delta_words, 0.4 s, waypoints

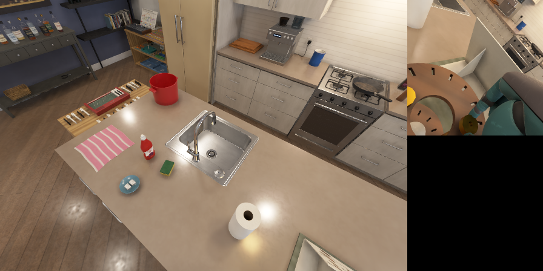R 510 759 -271, 0 100 0, 22 0 98, 4, tips 11 30 122, 17 64 122, 7 35 81, -9 30 75, -18 32 65. Base. Camera 1932, 2 76 65, 100 -2 0

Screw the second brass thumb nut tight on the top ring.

R left 1 tipaway 0 open 8t504494500i499505501m500500500r500500499l500500499 B500499500
